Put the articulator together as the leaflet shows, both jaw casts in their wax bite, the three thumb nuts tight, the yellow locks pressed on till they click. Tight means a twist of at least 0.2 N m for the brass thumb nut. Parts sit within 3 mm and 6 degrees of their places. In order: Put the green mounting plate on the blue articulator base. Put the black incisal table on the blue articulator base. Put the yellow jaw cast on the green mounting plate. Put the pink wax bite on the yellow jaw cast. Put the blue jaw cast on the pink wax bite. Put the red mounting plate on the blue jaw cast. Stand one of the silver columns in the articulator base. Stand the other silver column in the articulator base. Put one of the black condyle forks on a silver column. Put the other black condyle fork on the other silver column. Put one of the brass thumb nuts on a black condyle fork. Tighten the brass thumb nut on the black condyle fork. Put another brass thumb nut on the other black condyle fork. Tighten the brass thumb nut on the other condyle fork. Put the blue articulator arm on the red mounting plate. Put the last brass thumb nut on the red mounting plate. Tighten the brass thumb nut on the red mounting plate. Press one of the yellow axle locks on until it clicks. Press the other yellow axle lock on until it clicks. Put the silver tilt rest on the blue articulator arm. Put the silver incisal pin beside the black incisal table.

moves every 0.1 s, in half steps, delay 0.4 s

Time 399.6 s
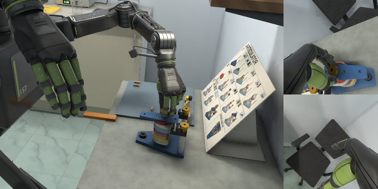C530 R466567363500600500573500431096t515488623i521606624m504606625r487607622l472604602e401555332 L525629451501600500478500598021t515471624i523435625m506436625r490457556l478458550e489581543

L497498501499540502500t500494498i500503499m500503499
L496498500500522500500t500501500i499500500m500499500
Lt500502500i499497500m500498500
L497498501502496501500t500503500i500496500m500496500
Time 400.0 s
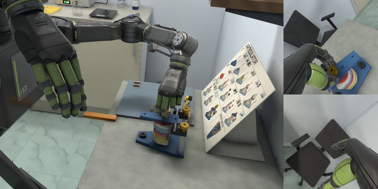C530 R466567363500600500573500431096t515488623i521606624m504606625r487607622l472604602e401555332 L525630451500600499543500590021t515471624i523435625m506436625r490457556l478458550e495591531

L499498502502482501500m500497500
L499498502500466500500t500501500i501500500e490496535
L498498504500442500500i500501500m500499500r500501502l500501501
L498498504500420500500i500501500m500499500r500502504l500501503
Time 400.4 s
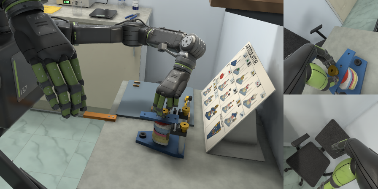C530 R466567363500600500573500431096t515488623i521606624m504606625r487607622l472604602e401555332 L525630451500600499560501580025t515474624i523434625m506435625r490457556l478458550e496591526

L498500504500412500500i500499500r500503505l501502506e477480562
L498498504498412499500r500501506l500500504
L499496502498414499500l500500502
L497500501499418502500r500499503l500500502e487464518
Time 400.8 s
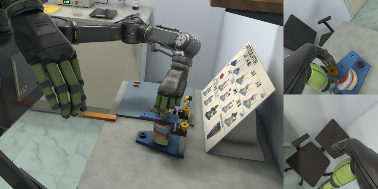C530 R466567363500600500573500431096t515488623i521606624m504606625r487607622l472604602e401555332 L525630451500600500536500593029t515476624i524432625m506432625r490457556l478459551e494590532

L498498499499420502500r500500502
L499498502500416500500r500500502e503488488
L499496502498412499500l500500502
L497498501498410499500r500501501
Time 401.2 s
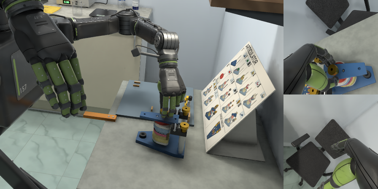C530 R466567363500600500573500431096t515488623i521606624m504606625r487607622l472604602e401555332 L525630452500600500471500596030t515476624i524431625m506431625r490459563l478460556e490585544

L498496499500406500500l501500501
L498498499502402501500l501501501
L497498501502402501500e520476410
L497498501502402501500
